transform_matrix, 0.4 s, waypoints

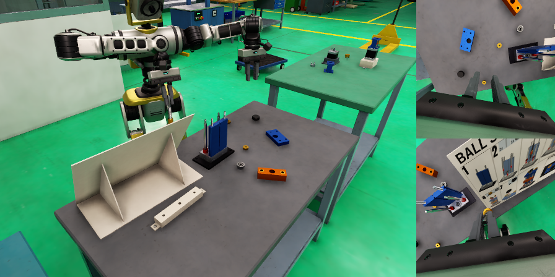R 405 -18 261, 34 1 -94, 3 -100 0, 10. L 377 360 293, 14 0 -99, 0 -100 0, 27. Base. Camera 1321 -249 703, -77 33 -55, 39 92 0
right matrix: 0.942 0.034 0.335 0.405 0.033 -0.999 0.010 -0.018 0.335 0.002 -0.942 0.261; gripper: 0.010
left matrix: 0.990 0.000 0.139 0.377 0.001 -1.000 -0.001 0.360 0.139 0.001 -0.990 0.293; gripper: 0.027
base: 0.000 0.000 0.000

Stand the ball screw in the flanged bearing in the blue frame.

right matrix: 0.881 0.346 0.324 0.446 0.326 -0.938 0.117 0.109 0.344 0.003 -0.939 0.243; gripper: 0.000
left matrix: 0.990 0.000 0.139 0.377 0.001 -1.000 -0.002 0.360 0.139 0.002 -0.990 0.293
